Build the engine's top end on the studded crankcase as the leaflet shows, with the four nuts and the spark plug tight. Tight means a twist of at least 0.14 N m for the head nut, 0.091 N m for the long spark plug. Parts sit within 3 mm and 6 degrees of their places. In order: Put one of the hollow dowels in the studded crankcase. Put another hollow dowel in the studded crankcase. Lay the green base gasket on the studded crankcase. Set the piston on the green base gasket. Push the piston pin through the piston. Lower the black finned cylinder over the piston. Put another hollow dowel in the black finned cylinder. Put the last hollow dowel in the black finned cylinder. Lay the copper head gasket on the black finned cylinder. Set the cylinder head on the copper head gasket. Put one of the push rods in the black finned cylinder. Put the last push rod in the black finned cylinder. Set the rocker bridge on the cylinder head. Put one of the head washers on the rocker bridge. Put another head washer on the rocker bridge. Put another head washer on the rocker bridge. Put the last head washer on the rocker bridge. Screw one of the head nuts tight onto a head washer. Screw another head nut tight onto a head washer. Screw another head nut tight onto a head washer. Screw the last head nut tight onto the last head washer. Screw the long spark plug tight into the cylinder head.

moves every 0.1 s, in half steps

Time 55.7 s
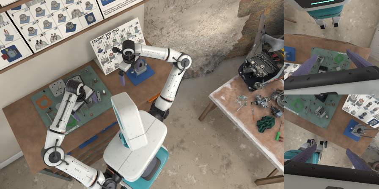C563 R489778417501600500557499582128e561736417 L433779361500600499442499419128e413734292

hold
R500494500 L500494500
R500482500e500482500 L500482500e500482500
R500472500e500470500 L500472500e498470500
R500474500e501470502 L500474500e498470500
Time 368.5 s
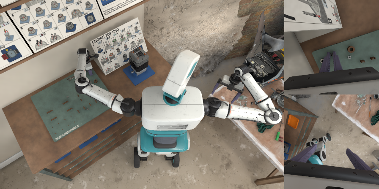C563 R645826407490598481588500453128e685773352 L408865476501600500542499409012e420781403

hold
hold
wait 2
L498468500
L500434500
L503416497
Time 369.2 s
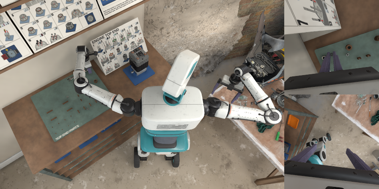C563 R645826407490598481588500453128e685773352 L407856476501600500543500409012e419779402

L512416495
L535422492501490502500
L559432488505482503500
L580444485509476504500
L593454484510474502500e492488475
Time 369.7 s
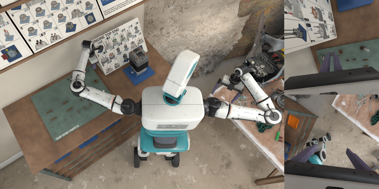C563 R645826407490598481588500453128e685773352 L422837473497600506555507417012e416774394

L598456486508472500500e497484487
L602454487509472498500e501484496
L600452488507472496500
L596448487508472494500
L598446490504472493500
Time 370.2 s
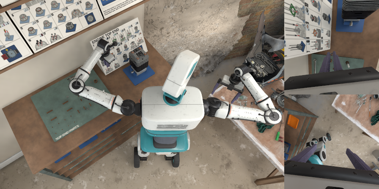C563 R645826407490598481588500453128e685773352 L448823469496599514575512435012e417770394

L599444490502470492500
L600444496500470492500
L597444502498472491500e535454550
L596444506494472492500
L597444508492470492500
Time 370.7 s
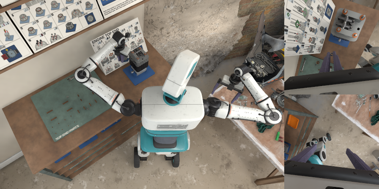C563 R645826407490598481588500453128e685772352 L475808469499599511590505458012e425759406

L597446510491470494500
L594448513491472496500
L585456513488474497500
L575466515490478498500e566464541
L553480511494484499500
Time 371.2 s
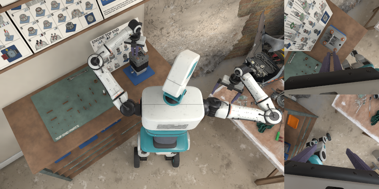C563 R645826407490598481588500453128e685773352 L498796472501600501598500480012e443748421

L533492506496490499500
L516504502499494498500
L506514501
L500518500
L498518500
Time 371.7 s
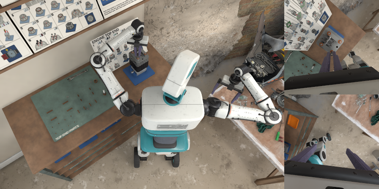C563 R645826407490598481588500453128e685773352 L501798472502600500599499484012e447748424

hold
L500504500
hold
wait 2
L502504499
L502508499500500502500
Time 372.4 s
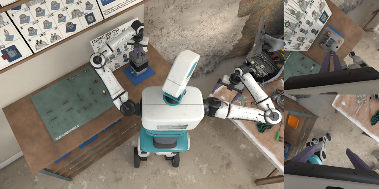C563 R645826407490598481588500453128e685773352 L501800472501600500599499484012e446748424

L502510499
L500508498
L500508498
L500508500
L500508502
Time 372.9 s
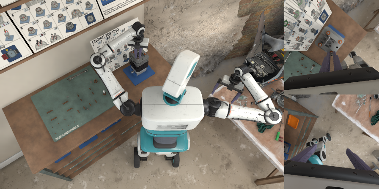C563 R645826407490598481588500453128e685773352 L501802472501600500599499484012e446749424

L500506502
L500504500
L500504498
L500506498
L500508500
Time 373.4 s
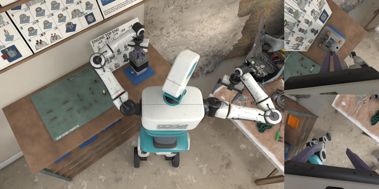C563 R645826407490598481588500453128e685773352 L501804472501600500599499484012e446750424

L500508498
L500506498
L500504498
L500500500500500500500
L500500498
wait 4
L500500498498504500500
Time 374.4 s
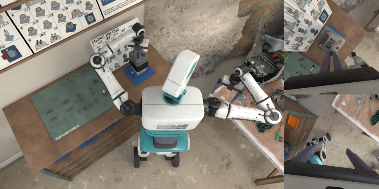C563 R645826407490598481588500453128e685773352 L501804472501600500599499484012e445750424

L500500498498518500500
L500502498498536500500
L499502498498568500500
L499502498498596500500
L499502498498608500500
